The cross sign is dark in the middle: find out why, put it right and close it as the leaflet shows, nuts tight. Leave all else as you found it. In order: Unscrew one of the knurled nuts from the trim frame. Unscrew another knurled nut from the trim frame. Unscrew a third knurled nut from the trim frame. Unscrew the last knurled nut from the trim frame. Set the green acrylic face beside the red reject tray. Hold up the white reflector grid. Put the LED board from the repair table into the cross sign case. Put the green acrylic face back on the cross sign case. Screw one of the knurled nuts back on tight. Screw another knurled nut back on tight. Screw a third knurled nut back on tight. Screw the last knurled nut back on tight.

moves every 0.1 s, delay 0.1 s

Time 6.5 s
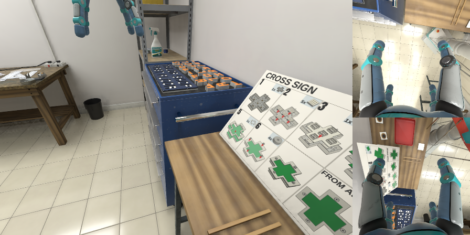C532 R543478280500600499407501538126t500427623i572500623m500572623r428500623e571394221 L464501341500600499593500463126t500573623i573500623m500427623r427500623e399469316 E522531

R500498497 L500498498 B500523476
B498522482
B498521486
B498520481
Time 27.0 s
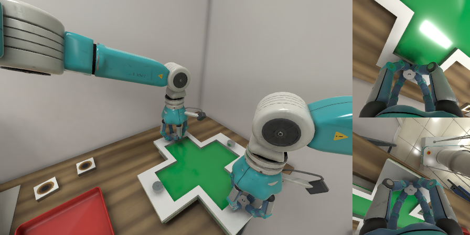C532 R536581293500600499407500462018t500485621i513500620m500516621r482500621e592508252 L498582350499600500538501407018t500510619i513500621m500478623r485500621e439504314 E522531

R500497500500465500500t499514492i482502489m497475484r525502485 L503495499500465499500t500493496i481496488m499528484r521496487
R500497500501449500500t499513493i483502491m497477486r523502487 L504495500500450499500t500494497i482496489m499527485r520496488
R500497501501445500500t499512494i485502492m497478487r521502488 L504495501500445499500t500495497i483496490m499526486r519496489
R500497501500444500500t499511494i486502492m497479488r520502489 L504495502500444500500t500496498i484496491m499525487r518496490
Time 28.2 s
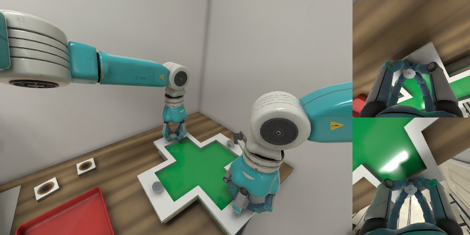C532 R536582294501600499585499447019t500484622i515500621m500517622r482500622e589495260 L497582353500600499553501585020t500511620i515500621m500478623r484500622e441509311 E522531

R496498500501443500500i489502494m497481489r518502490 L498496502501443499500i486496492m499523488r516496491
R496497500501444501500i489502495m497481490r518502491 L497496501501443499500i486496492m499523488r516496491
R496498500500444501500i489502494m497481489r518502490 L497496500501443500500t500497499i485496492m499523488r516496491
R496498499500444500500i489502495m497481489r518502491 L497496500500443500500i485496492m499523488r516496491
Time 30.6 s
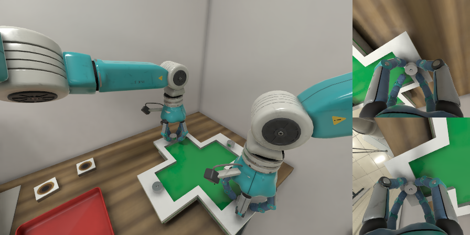C532 R535581294501600500570500572031t500478622i520500621m500521622r477500622e588490262 L497582352500600500438500578037t500525623i524500622m500474623r477500622e439512310 E522531

R500498499500549500500i504500501 L500498499500555500500
R500499499500549500500m500502500e501504498 L500498499500555500500
R500499499500549500500t500499500m500501500 L500498499500555500500
R499498499500549500500r499500500 L499498499500555500500e499497502
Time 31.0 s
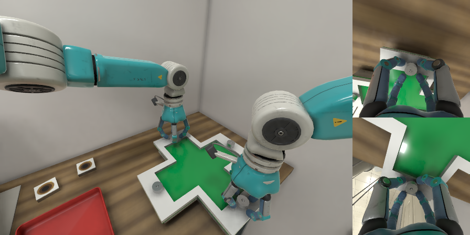C532 R536581293500600499600500507035t500476623i524500623m500524623r476500623e589493261 L497582352500600500515500599036t500525623i525500623m500475623r476500623e439509312 E522531

R500499499500549500500 L499499499500555500500
R500499499500549500500 L500499498500555500500
R500499499501549500500 L500498499500555499500
R500498499500549500500 L500498499500555499500
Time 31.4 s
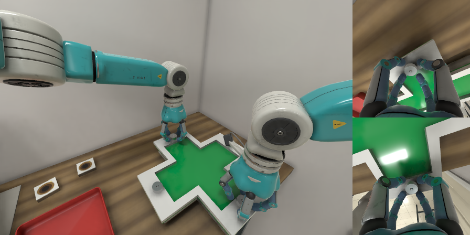C532 R536581294500600500579500439035t500475623i525500623m500524623r475500623e590496259 L497582351500600500582500557036t500525623i525500623m500475623r476500623e439507313 E522531

R500499499500549500500 L500498499500555500500
R500499499500549499500 L500499499500555500500
R500499499500549500500 L499499500500555500500
R499498499500549500500 L499498500500555500500
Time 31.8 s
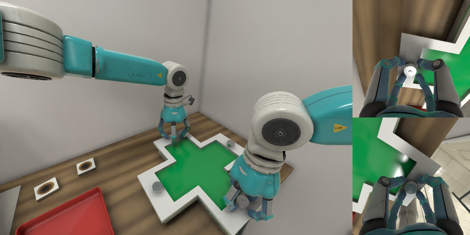C532 R536581293501600500519500402035t500475623i525500623m500524623r475500623e591500257 L497582351500600500598500480036t500525623i525500623m500475623r476500623e439505314 E522531

R499499499500549500500 L500498499500555500500
R500499499500549500500 L500498499500555500500
R500499499500549500500 L500498499500555500500
R500498499500549499500 L500499499500555500500
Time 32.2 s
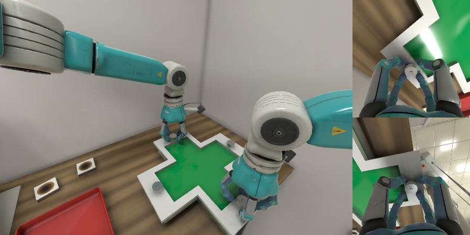C532 R536581294500600500449500414035t500475623i525500623m500524623r475500623e592505254 L497581352500600500552500415036t500525623i525500623m500475623r476500623e439502315 E522531

R500498499500549499500 L500499499500555499500e499500500
R500499499500549500500 L499498499500555499500
R499499499500549500500 L499498499500555500500
R500499499500549500500 L500498499501555500500
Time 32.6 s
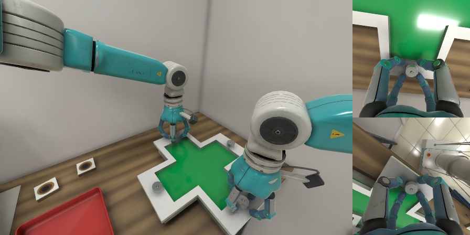C532 R536581293500600499405500470035t500475623i525500623m500524623r475500623e591510251 L497581351500600500474500404036t500525623i525500623m500475623r476500623e439502315 E522531

R500499499501538500500e499507496 L500499499500543500500
R500499499500519500500 L499499499500522500500
hold
R499499499500500500500
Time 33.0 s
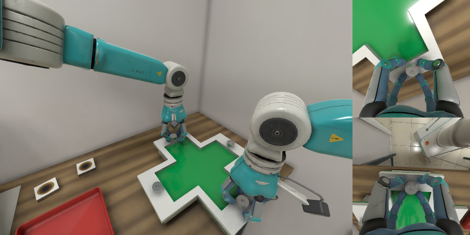C532 R536581294500600499401500514035t500475623i525500623m500524623r475500623e591512250 L497582351500600500430500428036t500525623i525500623m500475623r476500623e439501316 E522531

hold
Rt500505500i493500500m500496500r504500500 Lt500495500i496500500m500504500r504500500
R500498499i491500500 L500499500500499500500
R500498499500499500500t500505500i496500500m500496500r504500500 Lt500495500i496500500m500505500
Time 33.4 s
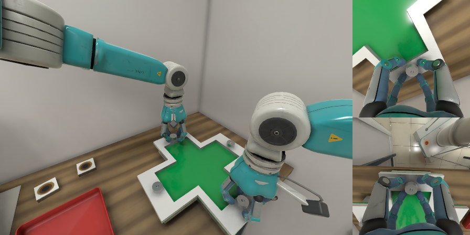C532 R535581293500600500401500513032t500478623i522500623m500523623r477500623e591512250 L497582351500600500431500428032t500522623i523500623m500477623r478500623e439501316 E522531

Rt500505500i496500500m500496500r504500500 L499498500500499500500t500495500i495500500m500505500r504500500
R500498500500499500500t500504500m500496500r504500500 L499498500500499500500t500496500m500505500r504500500
Rm500496500r505500500 L499499500500499500500t500499499i495500500m500504500r504500500
R500499499500487500500t500503498i496500498m500496498r504500498 L500499500500487500500t500495497i494500497m500506497r505500497
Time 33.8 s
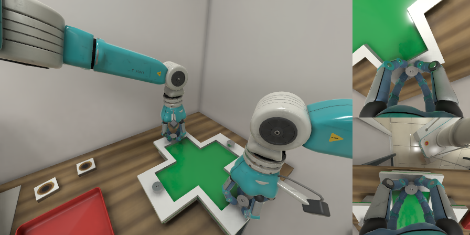C532 R536581294500600499401500512023t500483623i518500623m500519623r481500623e591511250 L497582352500600500432500427022t500518624i518500623m500482623r482500623e440501316 E522531

R500499499501465500500t500508495i488500494m500488494r511500494 L500499500500466500500t500490495i489500494m500511494r511500494
R499498499500451500500t500511494i484500492m500484492r515500492 L500498499500451500500t500489495i489500494m500511494r511500494
R499498499500446500500m500485492 L500498499500446500500
R499497499500445500500m500485492 L500498499500445500500t500491496
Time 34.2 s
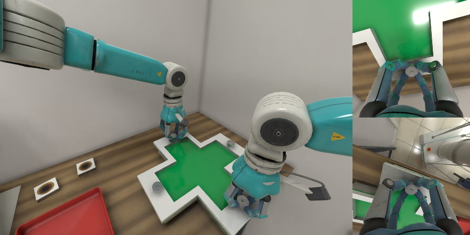C532 R536581293501600499408500460020t500485622i515500622m500517622r483500622e591507253 L497582352500600499478499402019t500517623i516500622m500484622r483500622e439502315 E522531

R499497499500445500500i486500492m500485492r515500492 L500497499500445500500
R499498499500445500500t500510495i485500492 L500498499500445500500e499506497
R499497499500445500500t500511494i484500491m500483491r517500491 L500498499501446500500
R499497499500446500500 L500498499501446500500t500490496m500511495r512500495
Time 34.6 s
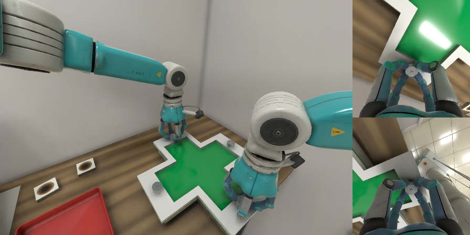C532 R536581294501600500466500406019t500484622i515500622m500517622r483500622e591502256 L496582352500600499556499417019t500517623i516500622m500484622r483500622e439504314 E522531

R499497499500446500500 L501498499500445500500t500491496m500510495r511500495
R499497498500445501500 L501498499500445500500t500490495m500511494
R499497498500445501500 L500498499500445500500t500489495i488501494m500513493r514501493
R499497498500445500500 L500498499500446500500t500488494i486501493m500515492r516501492
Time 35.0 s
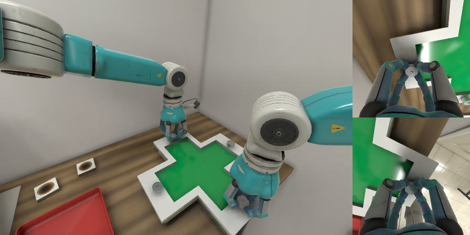C532 R536581294500600500544500410019t500484622i515500622m500517622r483500622e591497258 L496582352500600500599500483019t500517623i516500622m500484622r483500622e439505314 E522531

R499497498500445500500 L501498500500446500500i485501492m500516491r517501491
R499497498500445500500 L501498500501445500500e501508496
R499497498500445500500 L500498500501445500500
R500497499500445500500 L500498500500445500500
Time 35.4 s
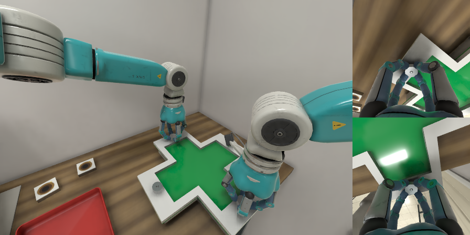C532 R536581294501600500595499470019t500485622i516500622m500517622r483500622e589493260 L496582352500600500580500559019t500516622i516500622m500484622r483500622e439508312 E522531

R500497499500446500500 L501498500500445500500
R500497499500446500500 L501498500501445500500
R500497499500445500500 L500498500501446500500
R500498499500445500500 L500498500500446500500
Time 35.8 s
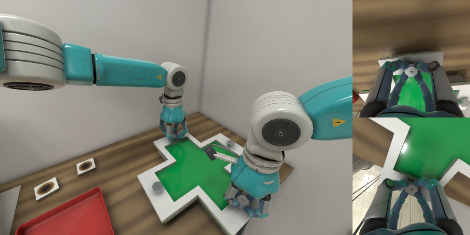C532 R536581293500600500588500548019t500485622i515500622m500517622r483500622e588490262 L497582352500600500512500599019t500516622i516500622m500484622r484500622e439510311 E522531

R500497499500445500500 L500498501500445500500
R500497500500445500500 L500498501500445500500
R499498500500446500500 L500498501500445500500e503508494
R499497500500446500500 L500498501500445500500
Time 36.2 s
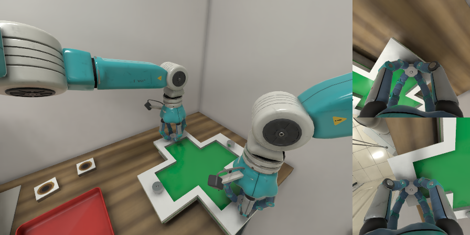C532 R536581293500600499525501597019t500485622i515500622m500517622r483500622e587488263 L497582352500600499437501577019t500516622i516500622m500484622r484500622e440513309 E522531

R499497500501445500500 L500498501500445500500
R499498500501445500500 L500498500501445500500
R499497500500445500500 L500498500501446500500
R499497501500457499500 L499498501500457500500
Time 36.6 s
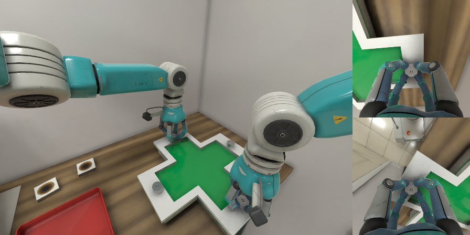C532 R536581293500600500448500585019t500485622i515500622m500517622r483500622e586486264 L497582352500600500400500508019t500516623i516500622m500484622r484500622e440516307 E522531

R498498501500479500500 L499498501500478500500
hold
hold
R499497500t500508496i487500493m501487493r512500494 L499498500500501500500t500490495i488500494m500512494r512500494
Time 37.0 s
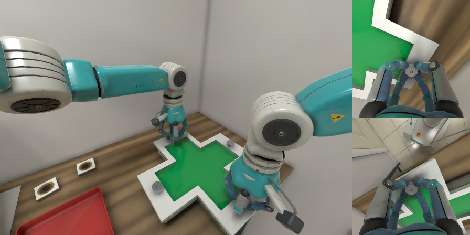C532 R536581293501600499425501566019t500484622i515500622m500517622r483500622e585485264 L497582352500600500402500478019t500516623i516500622m500484622r484500622e441516307 E522531

R499497500501504500500t500503499i496500498m500495498r504500498 L499498500500505500500t500497498i496500498m500504498r504500498
R499497500501523500500t500499500i501500500m500501500r499500500 L499498500500524500500t500501500i501500500m500499500r499500500
R499497500500544500500t500498500i502500500m500502500r498500500 L499498500500544500500t500502500i502500500m500498500r498500500
R500498500500554500500t500497500i503500500m500503500r497500500 L499498500500554500500t500503500i503500500m500497500r497500500
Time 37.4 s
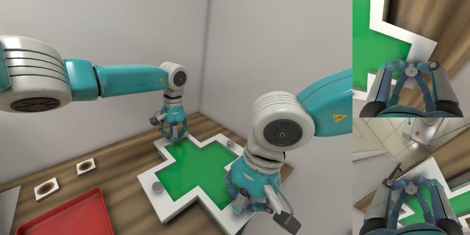C532 R536581293500600500442500581023t500482623i517500622m500518622r481500622e586486264 L497582352500600500400500502022t500518623i518500622m500483622r483500622e440515308 E522531

R500499500500556500500t500497500i504500500m500504500r496500500e501503499 L500499499500555500500t500504500i503500500m500496500r496500500
R500499499500556500500t500495500i506500500m500505500r495500500 L500499499500555500500t500505500i505500500m500494500r495500500
R500499499500556500500 L499498499500555500500m500495501r496500501
R500499499500555500500m500503501r498500501 L499498499500555500500i503500501r497500501
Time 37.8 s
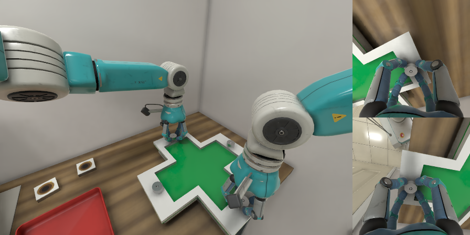C532 R536581294501600500520500598032t500478623i522500622m500522622r477500622e587487263 L497582352500600500433500574032t500523623i522500622m500478622r478500622e439512310 E522531

R500499499500555500500 L500498499500556500500r498500501
R500498499500555500500 L500499499500556500500
R500499499500555500500 L500499499500555500500e499497501
R500499499501556500500i500500501 L500498499500555499500r499500500
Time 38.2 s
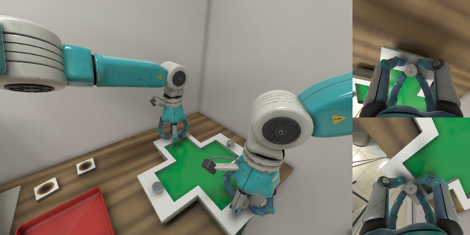C532 R536581293501600499585500552036t500476623i524500623m500525623r476500623e588490262 L497582352500600500508500600035t500524623i525500623m500476623r476500623e439509312 E522531

R500499499501556500500 L500498499500555500500
R500499498500555500500 L500498499500555500500
R500498499500555500500 L500499499500555500500
R500498499500555500500 L499498499500555500500
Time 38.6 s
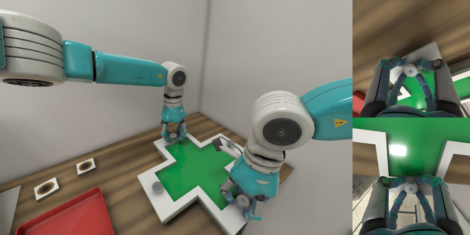C532 R536581293501600500596499473036t500476623i525500624m500525623r476500623e590494260 L497582352500600500578500562035t500524623i525500623m500476623r475500623e439507313 E522531

R500499499500555500500 L499498499500555500500
R500499499500555500500 L500499499500555500500
R500499499500555500500 L500499499500555500500
R500499499500556500500 L500498499500555500500
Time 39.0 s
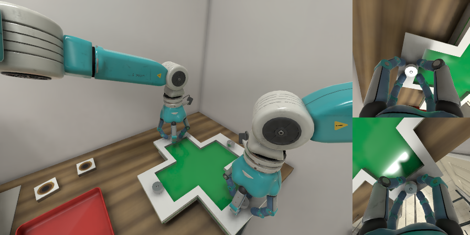C532 R536581294500600500546499411036t500476623i525500624m500525623r476500623e591498258 L497582352500600500599500486035t500524623i525500623m500476623r475500623e439504314 E522531

R500499499500556500500 L500498499500555500500
R500499499500555500500e501508496 L500498499500556500500
R500498499500551499500 L500498499500552500500
R499498499500533499500 L499499499500532500500
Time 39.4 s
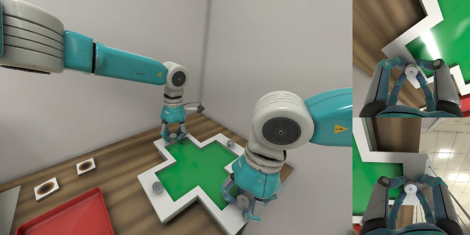C532 R536581294500600499467500406036t500476623i525500624m500525623r476500623e592502256 L497582352500600500557500418035t500524623i525500623m500476623r475500623e439502315 E522531

R499499499 L499499499500512500500
hold
hold
Rt500503501i495500500m500495500r505500500 Lt500496500i496500500m500504500r504500500
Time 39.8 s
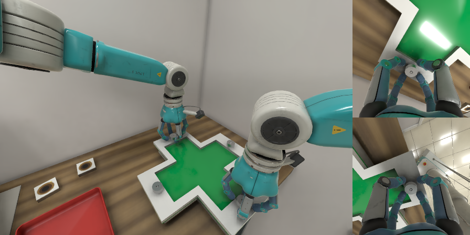C532 R536581293501600499449500414036t500476623i525500624m500525623r476500623e591502255 L497582352500600500540500408035t500524623i525500623m500476623r475500623e439502315 E522531

Rt500504501i494500500 L500498500500499499500i495500500
R500498499501499500500t500505500i494500500m500495500r505500500 Lt500496500i495500500m500505500r504500500
Rt500506500i494500500m500494500r506500500 L499498499500499500500t500496500i495500500m500505500r505500500
R500499499500499500500t500503498i495500498m500496498r504500498 Lt500496500i495500500m500505500
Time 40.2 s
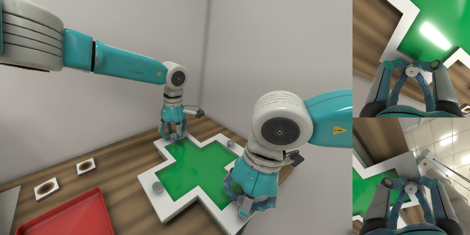C532 R536581293501600500450500413025t500481623i518500624m500519624r480500624e592502255 L497582352500600500541500409025t500519623i520500623m500480623r480500623e439502315 E522531

R500499499500495500500t500506497i490500495m500490495r510500495 L500499499500495500500t500498500i498500500m500502500
R500499499500477500500t500509495i487500493m500487493r515500492 L500499499500476500500t500497498i494500497m500506497r506500497e500505497
R500498500500457500500t500508496r514500493 L500499499500457500500t500492496i488500494m500512494r513500494
R499497499500447500500 L500498499500448500500t500490494i484500491m500516491r516500491
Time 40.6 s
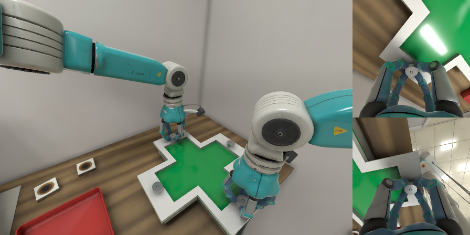C532 R536581293501600500481500402021t500483622i516500622m500518622r481500623e591501256 L497582352500600500569500428020t500517622i516500622m500483622r482500622e439504314 E522531

R499497499500445500500i489500495 L500498499500446500500t500491495m500515492
R499497499500445500500 L500498499500445500500i486500493r514500493
R499497499500446500500 L500497499500445500500m500514493
R499498498500445500500 L500497499500445500500t500492496
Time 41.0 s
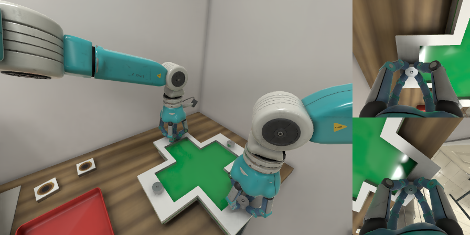C532 R536581294501600500558499419021t500483622i516500622m500517622r481500623e590496259 L497582352500600499600500500019t500516622i515500622m500484622r483500622e439505313 E522531

R499498498500445500500 L500497499500445500500
R499497498500445500500t500508496i488500494m500488494r515500493 L500497499501445500500t500494497i489500495m500511495r511500495e500508497
R500497498500445500500t500509495i486500492m499486493r516500492 L501498499501446500500t500492497i487500494m500513494r513500494
R500498498500445500500t500511495i484500491m499484492r518500491 L501498499500446500500t500491496i485500492m500515492r515500492
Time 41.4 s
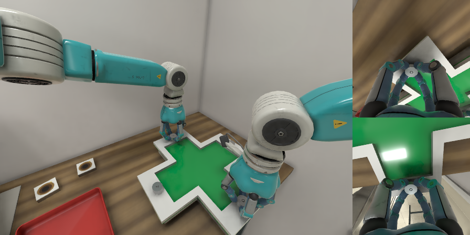C532 R536581294500600500599500486021t500483622i516500622m500517622r482500623e589492260 L497582352500600500569500572019t500516622i516500622m500483622r483500622e439508312 E522531

R500498498500445500500i483500490m499483491r519500490 L501497499500445500500t500490495i484500491m500517491r516500491
R500497498500445500500i483500491 L501498499500445500500
R501497499500446499500m499483491 L501498499500445500500
R501498499500446499500 L501497499500445500500r516500492
